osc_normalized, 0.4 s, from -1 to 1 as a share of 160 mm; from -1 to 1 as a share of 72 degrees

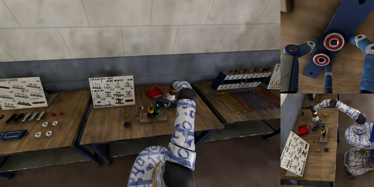R 634 -184 884, 2 8 -100, 97 -25 -1, 74, tips 0 -28 149, 45 29 147, -44 30 147. Base. Camera 23 145 1621, 73 -6 -68, -8 -100 0

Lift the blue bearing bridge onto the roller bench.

[0.002, -0.001, 0.000, -0.001, -0.005, -0.005, -0.29, 0.000, -0.199, 0.026, 0.100, 0.065, -0.001, -0.104, 0.072, 0.001, 0.000, 0.000, 0.000]
